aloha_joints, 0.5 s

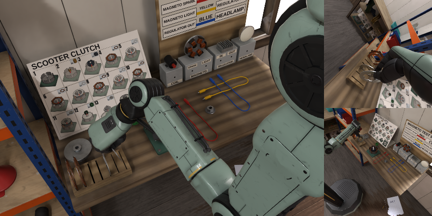R joints 5 2 106 32 -83 -87, 559 61 147, 35 -12 -93, 22 97 -4, 0, tips 19 49 148, 23 63 150, 8 52 82, -13 48 73. Torso joints 833. Camera 29 248 856, 56 -41 -72, -64 -76 -6
[0.088, 0.039, 1.848, 0.553, -1.456, -1.510, 0.00, 0.019, 0.049, 0.148, 0.023, 0.063, 0.150, 0.008, 0.052, 0.082, -0.013, 0.048, 0.073, 0.833]

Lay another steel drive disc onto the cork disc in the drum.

[0.013, 0.039, 1.999, 0.255, -1.601, -1.630, 0.00, 0.022, 0.063, 0.143, 0.025, 0.049, 0.145, 0.008, 0.053, 0.076, -0.014, 0.050, 0.068, 0.833]
